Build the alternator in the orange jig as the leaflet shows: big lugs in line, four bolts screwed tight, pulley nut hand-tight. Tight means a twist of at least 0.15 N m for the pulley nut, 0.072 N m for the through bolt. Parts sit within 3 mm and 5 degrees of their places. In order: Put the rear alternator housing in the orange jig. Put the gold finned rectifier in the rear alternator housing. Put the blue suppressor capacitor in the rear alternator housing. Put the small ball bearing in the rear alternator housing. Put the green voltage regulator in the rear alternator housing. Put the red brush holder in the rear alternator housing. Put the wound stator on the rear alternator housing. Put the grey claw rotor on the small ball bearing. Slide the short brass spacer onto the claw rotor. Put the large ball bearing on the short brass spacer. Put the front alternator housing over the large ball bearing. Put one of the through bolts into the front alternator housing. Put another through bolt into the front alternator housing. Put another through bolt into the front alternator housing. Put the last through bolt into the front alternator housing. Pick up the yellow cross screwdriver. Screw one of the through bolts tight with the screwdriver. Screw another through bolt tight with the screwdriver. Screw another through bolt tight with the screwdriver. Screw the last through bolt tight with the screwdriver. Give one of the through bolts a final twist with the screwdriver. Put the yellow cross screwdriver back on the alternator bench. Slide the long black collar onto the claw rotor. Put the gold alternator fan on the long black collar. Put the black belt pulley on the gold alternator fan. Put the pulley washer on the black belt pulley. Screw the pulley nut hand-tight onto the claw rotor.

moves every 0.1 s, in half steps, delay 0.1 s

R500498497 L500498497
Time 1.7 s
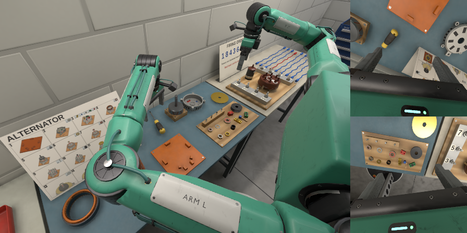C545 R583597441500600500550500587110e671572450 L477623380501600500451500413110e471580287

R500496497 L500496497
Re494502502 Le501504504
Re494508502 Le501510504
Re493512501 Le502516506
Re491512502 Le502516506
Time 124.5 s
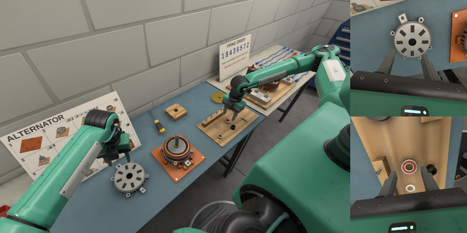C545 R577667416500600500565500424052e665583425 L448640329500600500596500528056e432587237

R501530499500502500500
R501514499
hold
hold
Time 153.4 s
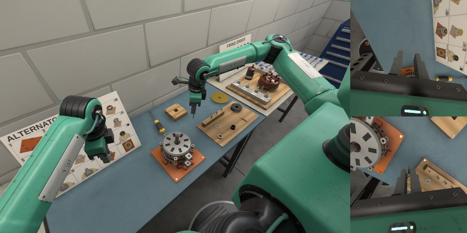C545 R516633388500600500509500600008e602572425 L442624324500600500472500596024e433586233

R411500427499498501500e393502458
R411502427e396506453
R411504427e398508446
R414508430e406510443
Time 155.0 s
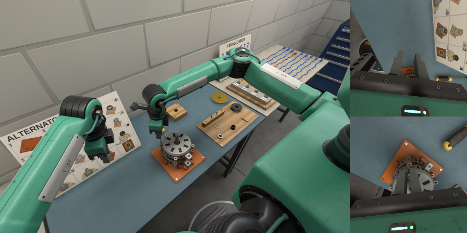C545 R482643361501600500508500600008e565578405 L442624324500600500472500596024e433586233

R504522499
R504530499
R503536500
R503534500
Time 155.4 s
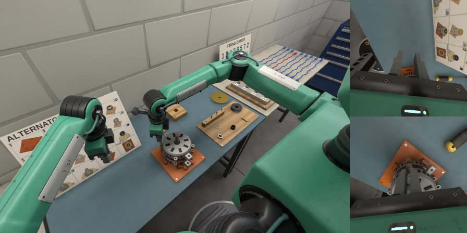C545 R482649361501600500508500600008e564581405 L442624324500600500472500596024e433586233

R503524500
R504512499
R504504499
hold
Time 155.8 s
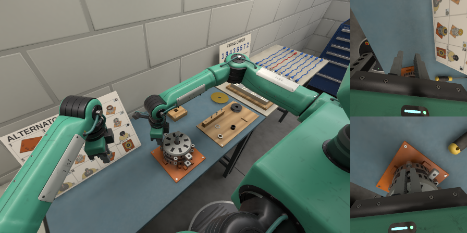C545 R482654361501600500508499600008e564584405 L442624324500600500472500596024e433586233

hold
R503500500500500500510
R503500500500500500509
hold
hold
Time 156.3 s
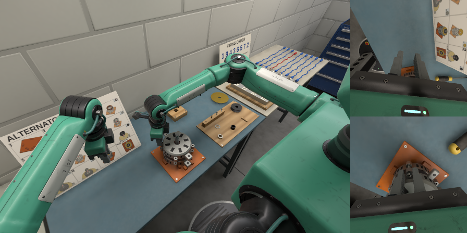C545 R482655361501600500508499600017e564584405 L442624324500600500472500596024e433586233

R504484499500504500500
R504460499500510500500
R521450513500528500500
R549462536500552500500
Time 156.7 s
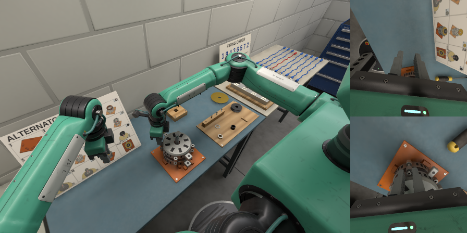C545 R483650361501600500513500599017e565581406 L442624324500600500472500596024e433586233

R575478558500564500500e572474552
R591492568499558501500e585480557
R598500573500550500503e598488559
R599508574500544500500e601494553
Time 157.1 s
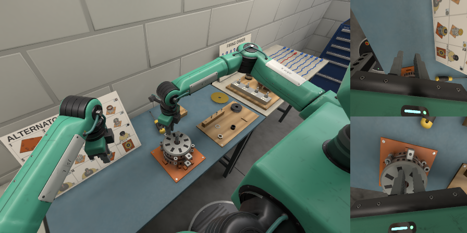C545 R496646372501600500550500587017e578577415 L442624324500600500472500596024e433586233

R599508574500546500500
R600510576500552500500
R599510574500552500500
R596510574501548499500
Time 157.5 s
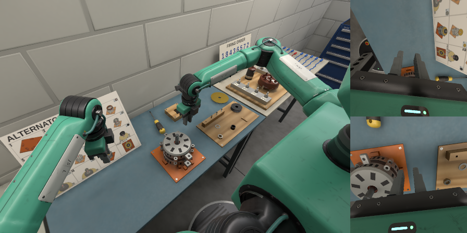C545 R517648389500600500577500564020e602576426 L442624324500600500472500596024e433586233

R599512574501546499500e606500518
R598514573500542500500
R595516573500546500500
R591518568500556500500
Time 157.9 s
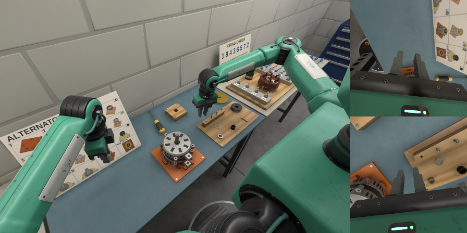C545 R540651407500600500595500530020e632577431 L442624324500600500472500596024e433587233

R568518551501554499500
R538514528501544499500e531504498
R514508509500528497500e508500500
R504502502500512500500
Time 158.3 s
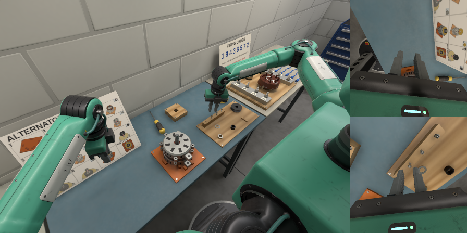C545 R552655416500600500600500497020e642579430 L442624324500600500472500596024e433587233

R501500499
hold
hold
hold
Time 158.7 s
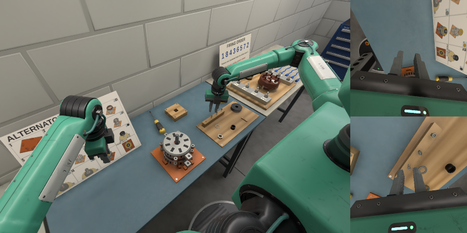C545 R552655416500600500600500491020e643579430 L442624324500600500472500596024e433586233

hold
R500498497
hold
hold
hold
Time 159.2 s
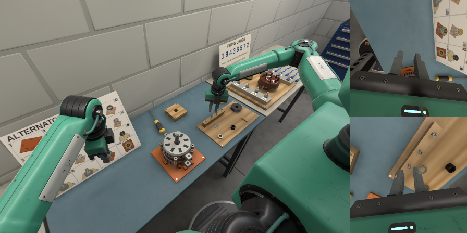C545 R552655416500600500600500492020e642579430 L442624324500600500472500596024e433586233

R503522500
R504544502499502499500
R504544502
R501530501500500500500
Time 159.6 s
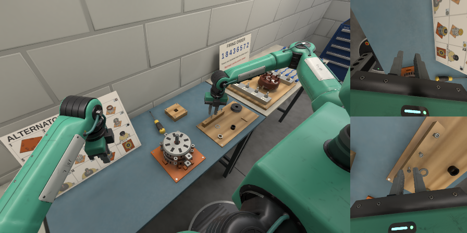C545 R552661416501600500600499491020e642581431 L442624324500600500472500596024e433586233

R501516499
hold
hold
R503498500500500500480
